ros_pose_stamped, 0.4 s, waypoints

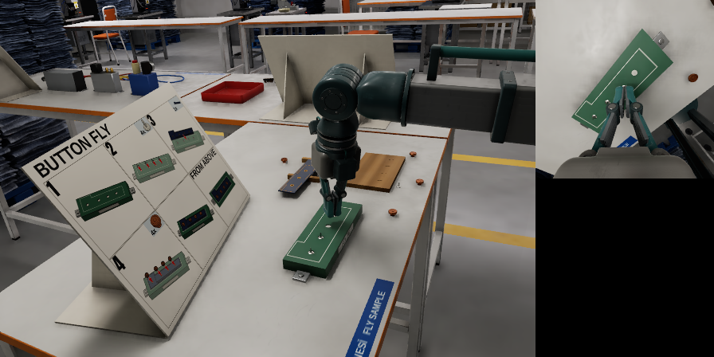R 690 217 58, 14 -8 -99, -48 -88 0, 1. Base. Camera 262 778 468, 65 -62 -44, -71 -70 -8
pose: {position: {x: 0.6900, y: 0.2171, z: 0.0578}, orientation: {x: 0.966, y: -0.246, z: 0.081, w: 0.023}}
gripper: {position: 0.0011}
base: {forward: 0.0000, left: 0.0000, turn_left: 0.000}

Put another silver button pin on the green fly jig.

pose: {position: {x: 0.6894, y: 0.2273, z: 0.0578}, orientation: {x: 0.965, y: -0.247, z: 0.085, w: 0.022}}
gripper: {position: 0.0000}
